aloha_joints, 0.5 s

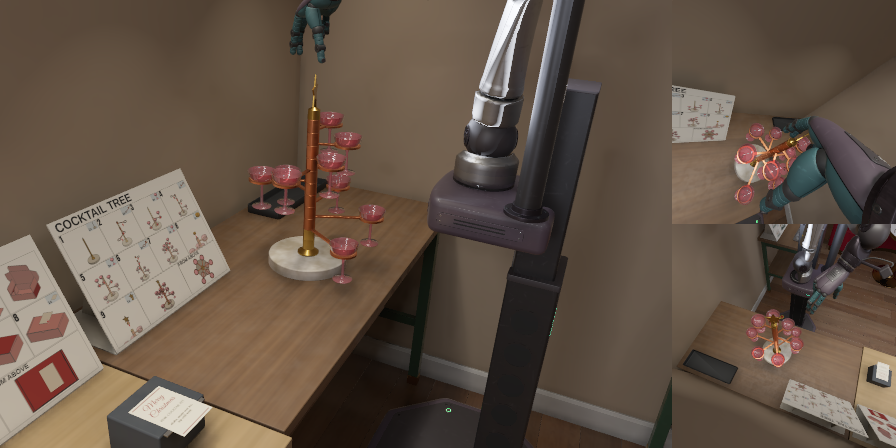R joints 66 -9 98 85 -25 80 70, 433 188 599, 0 1 -100, 81 -59 0, 96, tips 15 -12 123, 24 105 124, 7 106 125, -10 40 66, -21 39 59. Torso joints 782. Base. Camera -151 1326 775, 37 -84 -41, -90 -42 6
[1.155, -0.165, 1.705, 1.479, -0.433, 1.400, 1.224, 1.00, 0.015, -0.012, 0.123, 0.024, 0.105, 0.124, 0.007, 0.106, 0.125, -0.010, 0.040, 0.066, -0.021, 0.039, 0.059, 0.782, 0.000, 0.000, 0.000]

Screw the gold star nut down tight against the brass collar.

[1.231, -0.185, 1.815, 1.450, -0.424, 1.427, 1.252, 1.00, 0.015, -0.012, 0.123, 0.024, 0.105, 0.124, 0.006, 0.106, 0.125, -0.010, 0.040, 0.065, -0.021, 0.039, 0.059, 0.782, 0.000, 0.000, 0.000]
